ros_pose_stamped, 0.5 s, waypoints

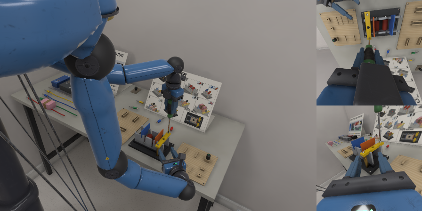R 409 -280 89, 67 74 -8, 74 -67 0, 50. L 530 -224 240, 0 0 -100, 27 96 0, 30. Base. Camera -264 -582 855, 73 39 -57, 50 -86 5
right_pose: {position: {x: 0.4093, y: -0.2800, z: 0.0887}, orientation: {x: -0.674, y: -0.298, z: -0.619, w: 0.274}}
right_gripper: {position: 0.0496}
left_pose: {position: {x: 0.5303, y: -0.2243, z: 0.2397}, orientation: {x: -0.138, y: -0.990, z: 0.000, w: 0.000}}
left_gripper: {position: 0.0303}
base: {forward: 0.0000, left: 0.0000, turn_left: 0.000}

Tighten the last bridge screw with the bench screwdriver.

right_pose: {position: {x: 0.4100, y: -0.2801, z: 0.0884}, orientation: {x: -0.677, y: -0.296, z: -0.618, w: 0.270}}
left_pose: {position: {x: 0.5296, y: -0.2235, z: 0.2358}, orientation: {x: -0.232, y: -0.973, z: 0.000, w: 0.000}}
left_gripper: {position: 0.0206}
base: {forward: -0.0002, left: 0.0003, turn_left: -0.001}
